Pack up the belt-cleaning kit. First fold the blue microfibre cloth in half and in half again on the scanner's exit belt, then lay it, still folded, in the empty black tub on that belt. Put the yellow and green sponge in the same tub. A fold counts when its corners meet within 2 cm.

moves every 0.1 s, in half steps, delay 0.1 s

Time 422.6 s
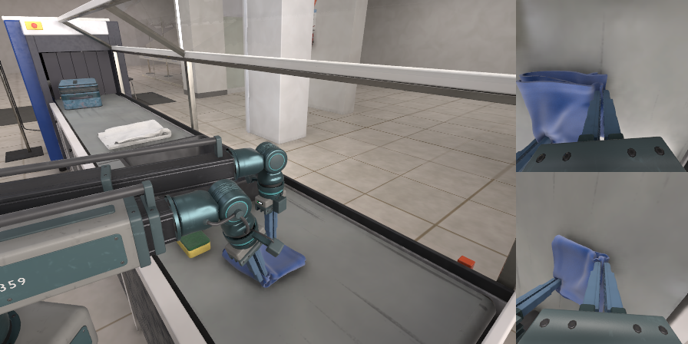C525 R495625380523594524435533432006e458566352 L502629418503600503570496571004e477566405

L496480498529500472500
L494474500529500472500
L491468502527500473500
L482472510520500480500
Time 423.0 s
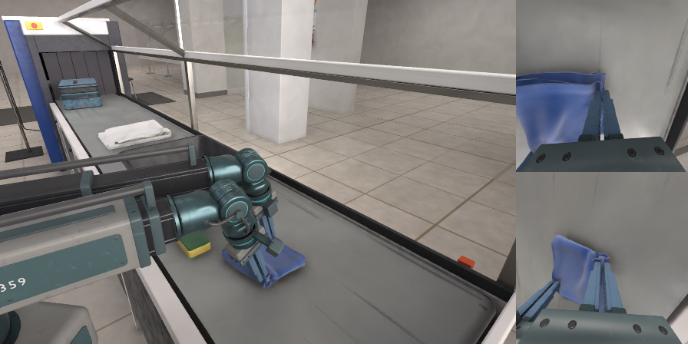C525 R495626380523594524435533432006e458566352 L501626418522595522567469568004e464566393

L476484518512500489500
L479502519497500503500
L489516512485500516500
R499498499 L497516505483500517500
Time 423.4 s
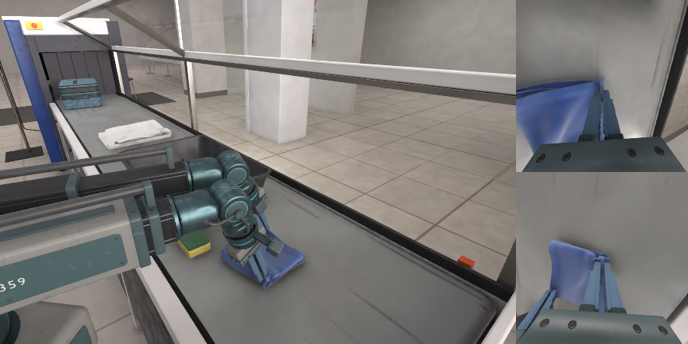C525 R495625380523594524435533432006e458566352 L497623421529591529564459565004e456566392

L499510501485500513500
L497504500
L497500500497500503500
hold
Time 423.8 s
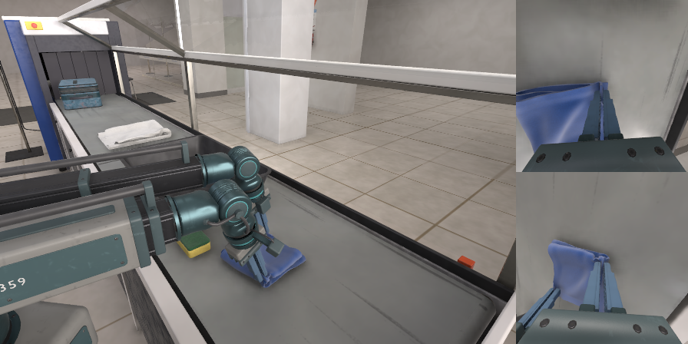C525 R495626380523594524435533432006e458566352 L497626422520596520567472568004e462566398

hold
R499498499500500500524 L499496499500500500516
hold
hold
hold
